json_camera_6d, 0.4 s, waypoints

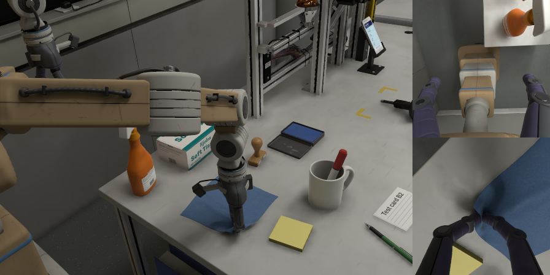R 69 198 917, 9 83 55, -16 -53 83, 0, tips 0 -8 146, 0 8 147. L -343 -83 939, 9 83 55, 75 31 -59, 126, tips 0 75 146, 0 -74 147. Camera 693, -9 -83 -55
{"right": {"position": [0.069, 0.198, 0.917], "rotation": [-0.982, 0.169, -0.085, -0.164, -0.533, 0.830], "gripper": 0.000, "thumb": [0.000, -0.008, 0.146], "index": [0.000, 0.008, 0.147]}, "left": {"position": [-0.343, -0.083, 0.939], "rotation": [0.660, -0.463, 0.592, 0.746, 0.314, -0.587], "gripper": 0.126, "thumb": [0.000, 0.075, 0.146], "index": [0.000, -0.074, 0.147]}}

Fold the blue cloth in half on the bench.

{"right": {"position": [0.064, 0.172, 0.923], "rotation": [-0.982, 0.167, -0.086, -0.163, -0.533, 0.830], "gripper": 0.001, "thumb": [0.000, 0.024, 0.125], "index": [0.000, -0.034, 0.115]}, "left": {"position": [-0.342, -0.083, 0.939], "rotation": [0.660, -0.463, 0.592, 0.746, 0.313, -0.587], "gripper": 0.126, "thumb": [0.000, 0.075, 0.146], "index": [0.000, -0.074, 0.147]}}
